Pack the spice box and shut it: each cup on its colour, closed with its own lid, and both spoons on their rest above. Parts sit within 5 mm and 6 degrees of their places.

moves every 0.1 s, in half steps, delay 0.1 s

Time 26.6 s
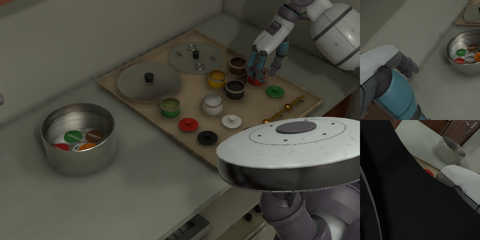C542 R565740566499600500417499445027t522535653i530581654m506582655e655741520 L395699451500600500525500403119t521514652i530370654m506370654e414716339

R547534529
R524540517
R508538505
R500530500
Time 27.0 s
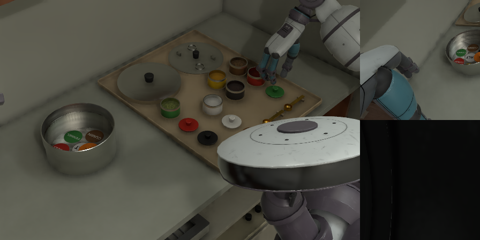C542 R573747571500600500417500444027t522535653i530581654m506582655e659740517 L395699450500600500525500403119t521514652i530370654m506370654e414716339

R500516500
hold
R500502500
hold
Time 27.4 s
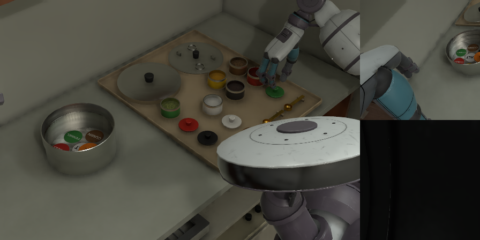C542 R573749571500600500417500444027t522535653i530581654m506582655e660741516 L395699450500600500525500403119t521514652i530370654m506370654e414716339

hold
R500504500e504496498
R500510500
R502518500
